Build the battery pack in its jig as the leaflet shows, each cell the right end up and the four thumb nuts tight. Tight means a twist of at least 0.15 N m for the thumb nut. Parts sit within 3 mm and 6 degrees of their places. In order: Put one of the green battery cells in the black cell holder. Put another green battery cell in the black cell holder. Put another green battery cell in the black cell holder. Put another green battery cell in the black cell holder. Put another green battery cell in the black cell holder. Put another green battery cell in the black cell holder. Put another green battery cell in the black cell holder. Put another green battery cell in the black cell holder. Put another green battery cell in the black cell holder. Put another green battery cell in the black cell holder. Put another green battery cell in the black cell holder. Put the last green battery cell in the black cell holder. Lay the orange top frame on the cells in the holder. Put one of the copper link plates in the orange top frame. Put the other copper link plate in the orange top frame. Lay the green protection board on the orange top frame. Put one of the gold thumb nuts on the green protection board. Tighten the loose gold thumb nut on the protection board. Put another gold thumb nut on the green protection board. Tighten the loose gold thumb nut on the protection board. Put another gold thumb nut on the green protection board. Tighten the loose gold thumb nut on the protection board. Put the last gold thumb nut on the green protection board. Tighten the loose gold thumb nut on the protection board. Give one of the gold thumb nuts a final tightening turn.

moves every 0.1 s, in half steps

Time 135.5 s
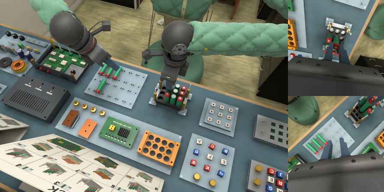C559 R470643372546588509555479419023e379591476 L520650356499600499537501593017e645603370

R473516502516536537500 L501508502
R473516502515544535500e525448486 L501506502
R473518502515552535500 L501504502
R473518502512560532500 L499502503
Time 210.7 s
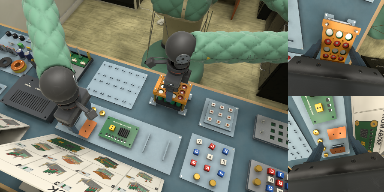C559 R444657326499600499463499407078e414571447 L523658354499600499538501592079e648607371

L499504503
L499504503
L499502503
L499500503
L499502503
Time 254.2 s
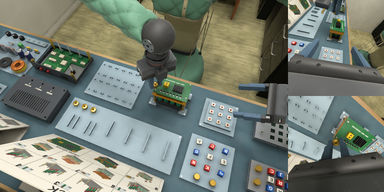C559 R507646353501600499591500541021e416575442 L569640334415540534537500593096e703629406

R501518502
R499510503
R499502503
hold
hold
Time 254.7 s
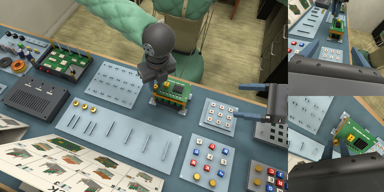C559 R507648353501600500591499541021e416576441 L569640334415540534537500593096e704629406

R499496503500478500500e507510489
R499496503500460500500
R500498504500468500500
R500502504
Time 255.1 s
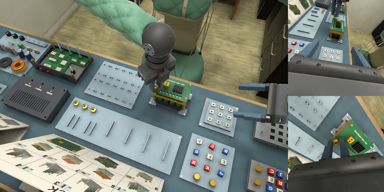C559 R507648353501600500582499558021e415577441 L569640334415540534537500593096e704629406

hold
R500500504
hold
hold
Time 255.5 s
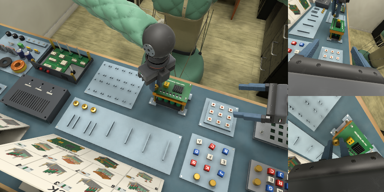C559 R507649353501600500581499558021e415578441 L569640334415540534537500593096e704629406

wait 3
R501498502
hold
R499500503
R499500503
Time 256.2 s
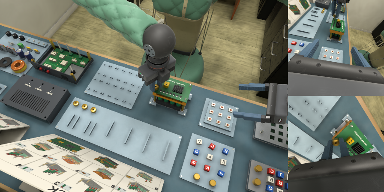C559 R507649353501600500581499558021e415578441 L569640334415540534537500593096e704629406

R499500503
hold
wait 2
R499498503
R499500503
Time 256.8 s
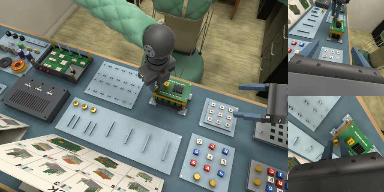C559 R507649353501600500581499558021e415578441 L569640334415540534537500593096e704629406

hold
R499500503
hold
hold
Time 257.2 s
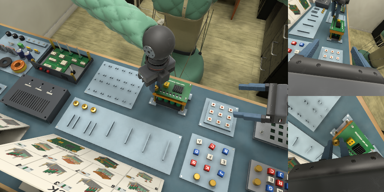C559 R507650353501600500581499558021e415579441 L569640334415540534537500593096e704629406

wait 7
R499498503
R499500503
R499502503
hold
hold
R499502503500546500500e512496493
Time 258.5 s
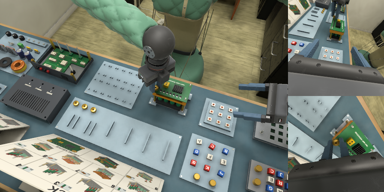C559 R507650353501600500582499557021e415579441 L569640334415540534537500593096e703629406

R499502503500592500500
R499502503500614500500e520476497
R499500503500616500500
R499500503500616500500e525472497
